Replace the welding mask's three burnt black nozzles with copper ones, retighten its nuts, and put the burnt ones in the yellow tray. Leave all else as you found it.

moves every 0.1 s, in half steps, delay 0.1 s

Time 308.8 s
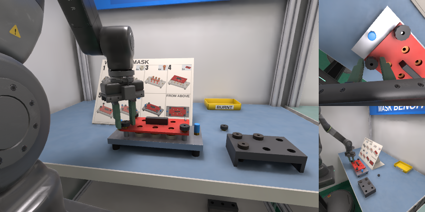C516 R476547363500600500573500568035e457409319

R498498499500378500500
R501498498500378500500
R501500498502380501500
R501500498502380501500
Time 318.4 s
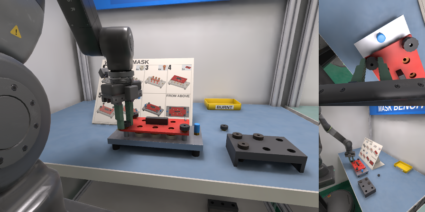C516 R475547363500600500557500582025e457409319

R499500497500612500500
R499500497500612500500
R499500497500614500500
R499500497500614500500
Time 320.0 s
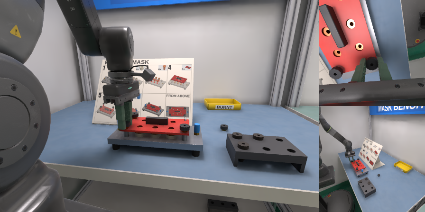C516 R475547363500600500463500407025e457409319

R499500497499502502510
hold
R499500497500502500500
hold
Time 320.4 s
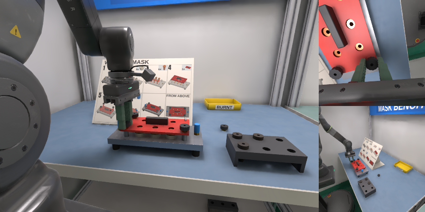C516 R475547363500600500462500407025e457409319

hold
hold
R500498500
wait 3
R503482499500492500500
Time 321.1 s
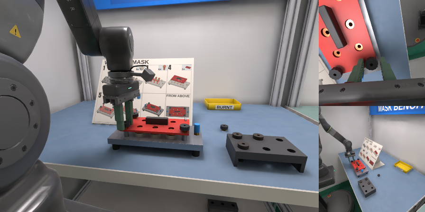C516 R475547363500600500461500408035e457409319

R511466502500480500500
R540456512500462500500
R575458524500446500500
R602474534500440500500
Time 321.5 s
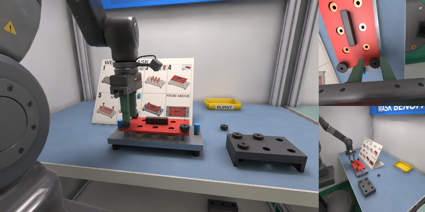C516 R481540365500600500481500402035e458407314

R615490539500440500500
R623500541498442499500
R623500541499442497500
R623500541501440498500
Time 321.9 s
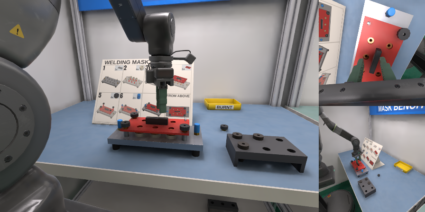C516 R506538373499600500524500403035e469410320

R623500541501440498500
R623502541500442500500
R621500542498442499500
R622500540499442497500
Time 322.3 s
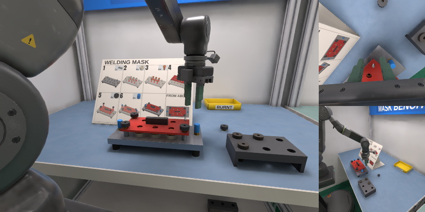C516 R532538382499600500563501422035e482418330

R618502538501442498500
R606518535501448498500
R588536530501456498500
R555558519501472498500
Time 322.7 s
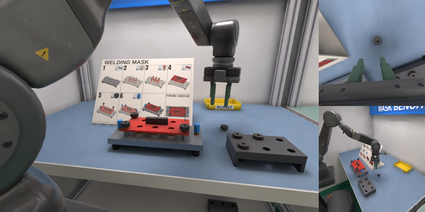C516 R556541390499600499588500453035e497429338

R523568508501488498500
R506556502501496498500
R500536500
R497516498
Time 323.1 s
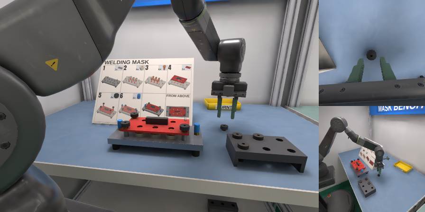C516 R562552392499600499592500462035e505438345

hold
hold
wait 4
R496498500
hold
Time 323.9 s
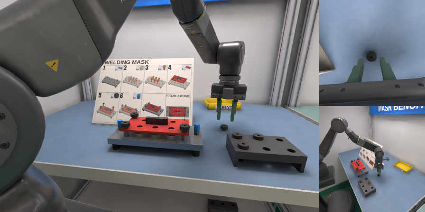C516 R562554392500600500592500462035e505439345

hold
R498498499
hold
R498504499
R498514499
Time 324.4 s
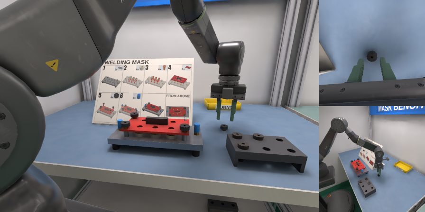C516 R561554392500600500592500462035e505439345

R498526499
R498534499
R498534499
R497526498
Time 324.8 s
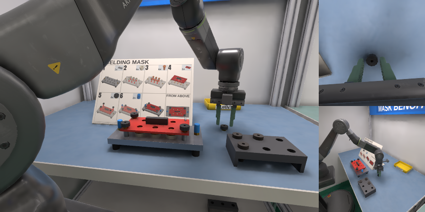C516 R562561393500600500592500462035e506442347

R497514498
hold
R498500499
R498498499500500500465
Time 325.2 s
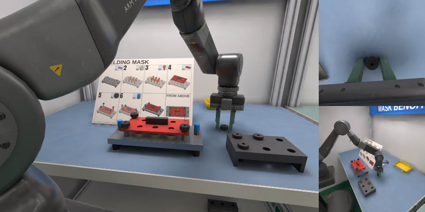C516 R561564392500600500592500462035e507444349

hold
hold
hold
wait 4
R498482499500486500500
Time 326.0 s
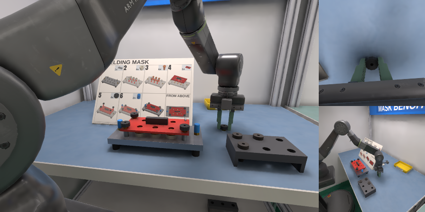C516 R561564392500600500592500462026e507444349

R498460499500468500500
R498424499501440498500
R495400497500416500500
R478398490500400500500
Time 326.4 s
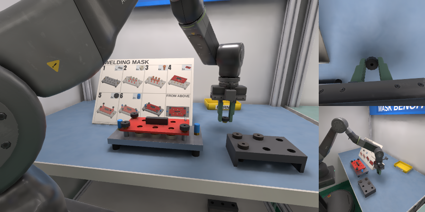C516 R561553392500600500600500493026e505439346

R457414482500392500500
R425446468500390500500
R398474458500390500500
R384492451500392500500
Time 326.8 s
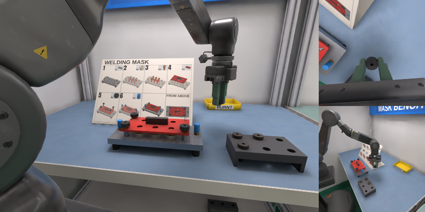C516 R550538388500600500575500566026e496427337

R384496451500394500500
R395504456499406502500
R416510465499424502500
R446518477500452500500
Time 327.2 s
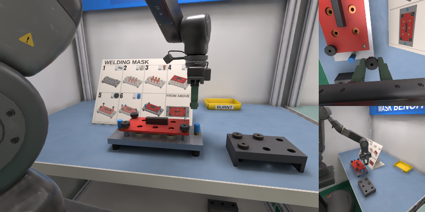C516 R527538378500600500512500599026e482417328

R473518487500476500500
R490512494
R497504498500498500500
hold
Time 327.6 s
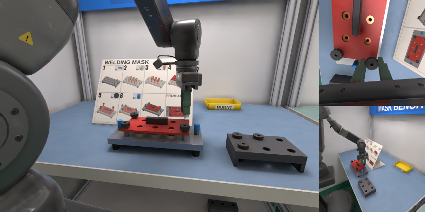C516 R522541376500600500495500600026e479416328

hold
R501498498500500500500
hold
R498502499
R498508499
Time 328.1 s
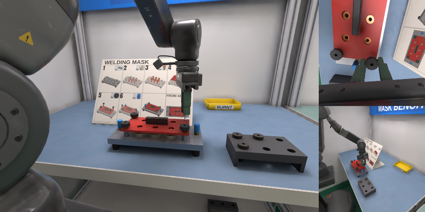C516 R522541376500600500495500600026e479416328

R501514498
R501516498
R498516499
R498514499
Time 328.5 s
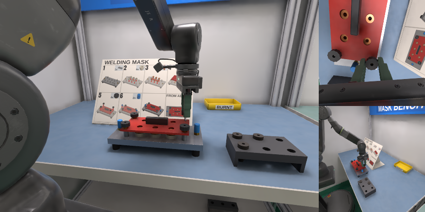C516 R522544376500600500495500600026e480417330

R498512499
hold
hold
R500502500500528500500
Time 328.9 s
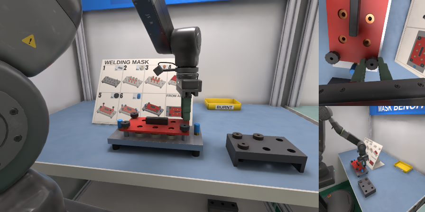C516 R522546376500600500495500600026e481418331

R500502500500560500500
R500502500501588498500
R500502500500608500500
R498502499500616500500
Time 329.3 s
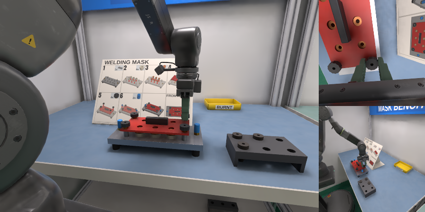C516 R522546376500600500532500595026e481418331

R498502499501618498500
R498502499500618500500
R498502499500618500500
R498502499500618500500
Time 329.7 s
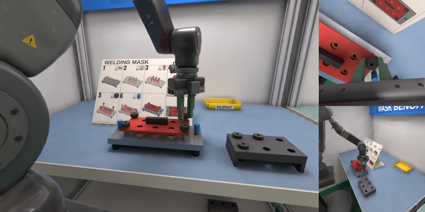C516 R522546376500600500593500538026e481418331

R498502499500618500500
R498500499500618500500
R498500499500618500500
R498500499500618500500
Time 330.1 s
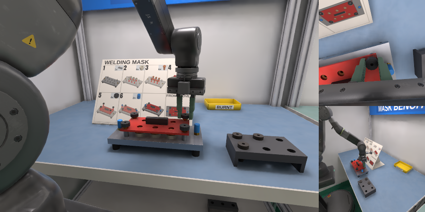C516 R522546376500600500589500455026e481418331

R498500499500618500500
R498500499500618500500
R498500499500616500500
R498500499500616500500
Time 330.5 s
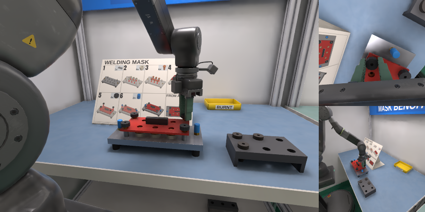C516 R522546376500600500523500403026e481418331

R498500499500616500500
R498500499500618500500
R498500499500618500500
R498500499500616500500
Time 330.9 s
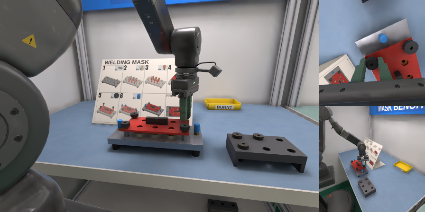C516 R522546376500600500450500413026e481418331

R498500499500612500500
R498500499500598500500
R498500499500576500510
R498500499500544500509
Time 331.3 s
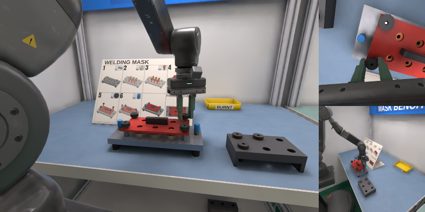C516 R522546376500600500402500478026e481418331

hold
hold
hold
hold
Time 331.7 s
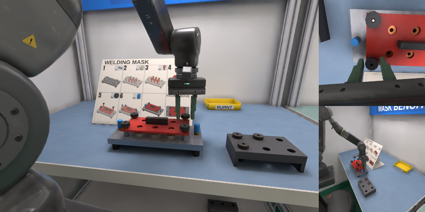C516 R522546376500600500400500506035e481418331

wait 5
R499500497
hold
hold
hold
R499498497500470500500
R498498499500438500500
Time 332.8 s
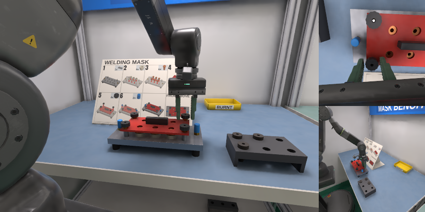C516 R522547376500600500400500503035e481418331

R498498499500410500500
R498498499500390500500
R499498497500380500500
R499498497500378500500
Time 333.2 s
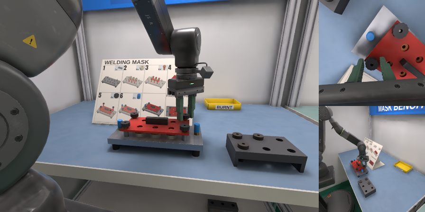C516 R522546376500600500422500437035e481418331

R498498499500380500500
R498498499500380500500
R498498499500378500500
R499498497500378500500
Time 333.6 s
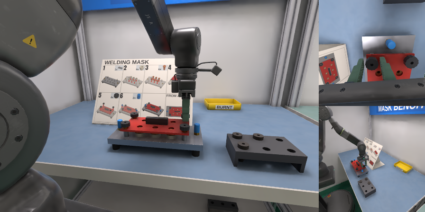C516 R522546376500600500500500400035e481418331

R499498497500380500500
R498500499500380500500
R498500499500378500500
R498498499500378500500
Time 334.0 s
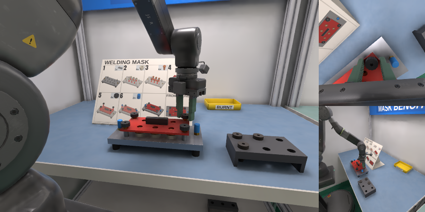C516 R522546376500600500578500437035e481418331

R499498497500380500500
R499498497500380500500
R498498499500378500500
R498498499500378500500
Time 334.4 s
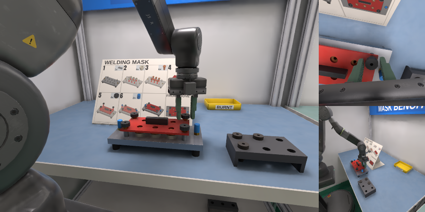C516 R522546376500600500598500521035e481418331

R498500499500380500500
R499500497501380498500
R499498497501378498500
R498498499500378500500
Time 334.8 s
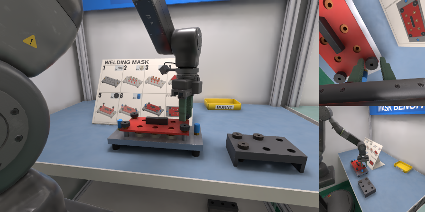C516 R522546376500600500545500589035e481418331

R498498499500380500500
R498498499500382500500
R499498497500398500500
R499498497500422500465
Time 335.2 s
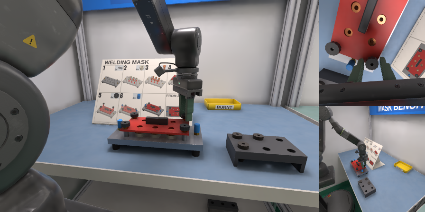C516 R522546376500600500461500592035e481418331

R499498497500456500500
R498498499
hold
hold
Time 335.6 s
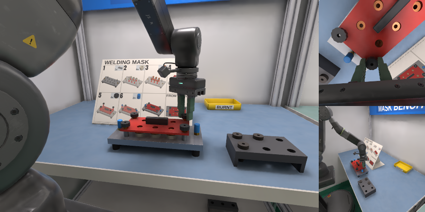C516 R522546376500600500437500578025e481418331

hold
R499498497501530498500
R499498497501562498500
R499498497500592500500
R499498497500610500500
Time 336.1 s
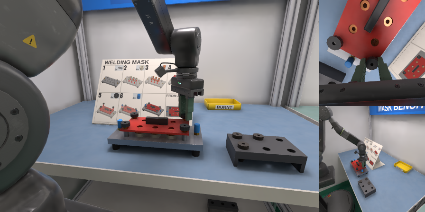C516 R522546376500600500463500593025e481418331

R499500497500618500500
R499500497500620500500
R499498497500622500500
R498498499500622500500
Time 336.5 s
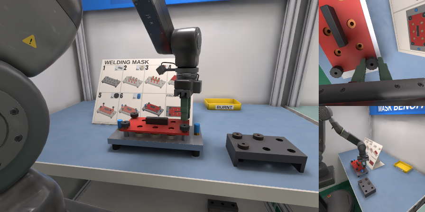C516 R522546376500600500547500588025e481418331

R498498499500622500500
R498498499500620500500
R499498497500620500500
R499500497500622500500
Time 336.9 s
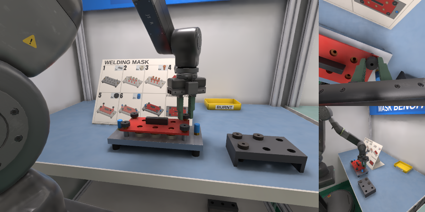C516 R522546376500600500598500518025e481418331

R501500498500622500500
R501500498500622500500
R501498498500620500500
R501498498500620500500
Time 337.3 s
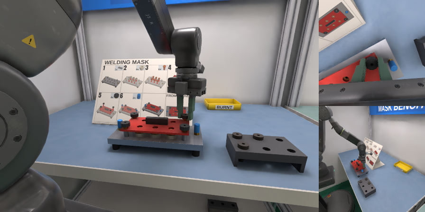C516 R522546376500600500576500435025e481418331

R501498498500622500500
R501498498500622500500
R501500498500620500500
R499500497500620500500
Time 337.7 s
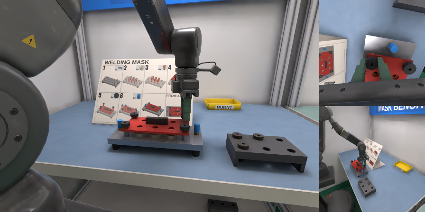C516 R522546376500600500497500400025e481418331

R499498497500622500500
R499498497500622500500
R499498497500622500500
R499498497500618500500
